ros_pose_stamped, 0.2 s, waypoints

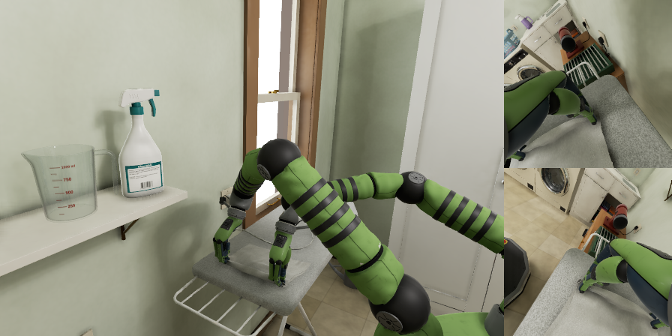R 364 400 896, 6 -6 -100, -70 71 -8, 0, tips 16 33 146, 15 49 144, 6 35 78. L 518 552 896, 6 -7 -100, 70 -71 9, 0, tips 16 -33 146, 15 -49 144, 6 -35 79. Camera -413 670 1487, 94 -21 -27, -21 -98 1
right_pose: {position: {x: 0.3638, y: 0.4001, z: 0.8963}, orientation: {x: -0.378, y: 0.925, z: -0.038, w: 0.016}}
right_gripper: {position: 0.0000}
right_thumb: {thumb_x: 0.0160, thumb_y: 0.0328, thumb_z: 0.1461}
right_index: {index_x: 0.0146, index_y: 0.0488, index_z: 0.1443}
right_middle: {middle_x: 0.0064, middle_y: 0.0349, middle_z: 0.0784}
left_pose: {position: {x: 0.5185, y: 0.5520, z: 0.8959}, orientation: {x: 0.924, y: 0.380, z: 0.016, w: 0.042}}
left_gripper: {position: 0.0000}
left_thumb: {thumb_x: 0.0163, thumb_y: -0.0334, thumb_z: 0.1459}
left_index: {index_x: 0.0146, index_y: -0.0490, index_z: 0.1444}
left_middle: {middle_x: 0.0065, middle_y: -0.0351, middle_z: 0.0792}

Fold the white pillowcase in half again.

right_pose: {position: {x: 0.3647, y: 0.3992, z: 0.8950}, orientation: {x: -0.377, y: 0.925, z: -0.044, w: 0.015}}
right_thumb: {thumb_x: 0.0153, thumb_y: 0.0455, thumb_z: 0.1452}
right_index: {index_x: 0.0170, index_y: 0.0356, index_z: 0.1385}
right_middle: {middle_x: 0.0063, middle_y: 0.0351, middle_z: 0.0736}
left_pose: {position: {x: 0.5197, y: 0.5506, z: 0.8955}, orientation: {x: 0.922, y: 0.384, z: 0.017, w: 0.042}}
left_gripper: {position: 0.0005}
left_thumb: {thumb_x: 0.0163, thumb_y: -0.0464, thumb_z: 0.1449}
left_index: {index_x: 0.0175, index_y: -0.0343, index_z: 0.1385}
left_middle: {middle_x: 0.0063, middle_y: -0.0352, middle_z: 0.0725}
